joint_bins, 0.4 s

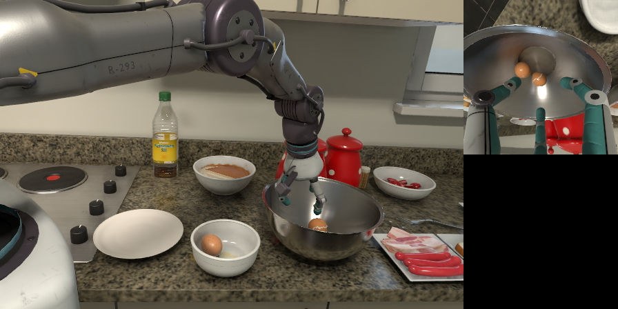R joints 1 73 52 36 -67, 634 -11 139, 34 -1 -94, 38 92 13, 62, tips 0 -38 124, 33 19 123, -32 19 123. Torso joints 855. Camera 55 -292 458, 71 61 -35, 66 -75 6

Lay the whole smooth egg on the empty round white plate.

125 119 123 156 185 133 128 128 128 128 128 128 128 128 128 128
